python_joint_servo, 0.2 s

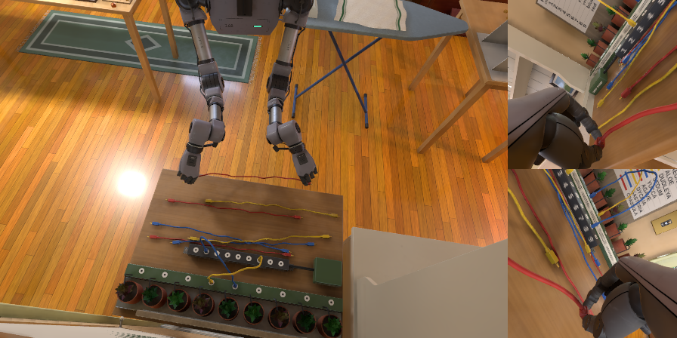R joints 33 -14 71 -35 -62 -4, 674 -227 73, 10 -41 -90, 99 7 7, 0, tips 13 36 123, 21 55 125, 5 45 63, -12 43 56, -28 40 51. L joints 29 -12 72 -45 -52 14, 679 260 74, 22 42 -88, -95 -11 -29, 0, tips 13 -37 124, 21 -56 125, 5 -45 63, -12 -43 56, -28 -40 51. Torso joints 458. Base. Camera 1222 -1 1158, -48 4 -87, 1 100 3
right.servo_j([0.578, -0.243, 1.232, -0.610, -1.090, -0.066])
right.gripper.move(0.000)
right.move_thumb(0.013, 0.036, 0.123)
right.move_index(0.021, 0.055, 0.125)
right.move_middle(0.005, 0.045, 0.063)
right.move_ring(-0.012, 0.043, 0.056)
right.move_little(-0.028, 0.040, 0.051)
left.servo_j([0.502, -0.202, 1.248, -0.783, -0.915, 0.253])
left.gripper.move(0.000)
left.move_thumb(0.013, -0.037, 0.124)
left.move_index(0.021, -0.056, 0.125)
left.move_middle(0.005, -0.045, 0.063)
left.move_ring(-0.012, -0.043, 0.056)
left.move_little(-0.028, -0.040, 0.051)
torso.move(0.458)
base.move(0.000, 0.000, 0.000)

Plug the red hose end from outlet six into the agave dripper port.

right.servo_j([0.604, -0.242, 1.367, -0.349, -1.327, -0.083])
right.move_thumb(0.020, 0.056, 0.116)
right.move_index(0.019, 0.034, 0.115)
right.move_middle(0.005, 0.044, 0.063)
right.move_little(-0.027, 0.040, 0.051)
left.servo_j([0.466, -0.182, 1.429, -0.642, -1.074, 0.401])
left.move_thumb(0.019, -0.057, 0.116)
left.move_index(0.019, -0.036, 0.116)
left.move_middle(0.005, -0.044, 0.063)
left.move_ring(-0.012, -0.043, 0.055)
